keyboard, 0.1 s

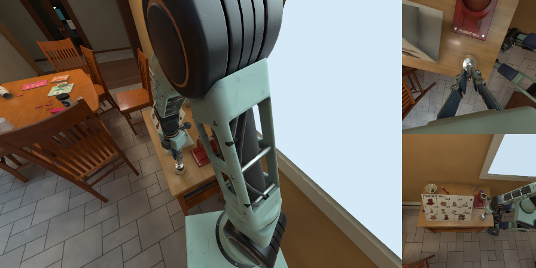R -116 566 358, 0 100 0, 84 0 -54, 14. Base. Head -8 48. Camera 699, 0 74 67, 100 0 0

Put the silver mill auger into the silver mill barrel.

> r5 x7
